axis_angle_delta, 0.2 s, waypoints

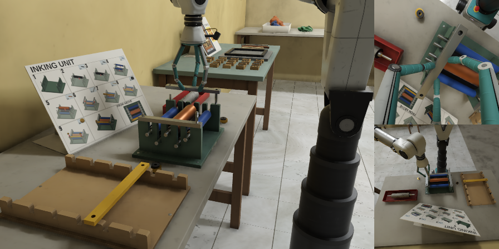R 446 -223 168, 0 1 -100, 7 100 1, 39, tips 0 -10 197, 29 17 201, -29 17 201. Camera 179 836 457, 24 -90 -37, -97 -26 0

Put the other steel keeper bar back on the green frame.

position: 0.0 0.0 -0.7; rotation: 0.87 -0.50 0.01 0.1; gripper: 2.4; thumb: 0.0 1.8 -0.7; index: -0.9 -1.5 -0.3; middle: 0.8 -1.6 -0.3
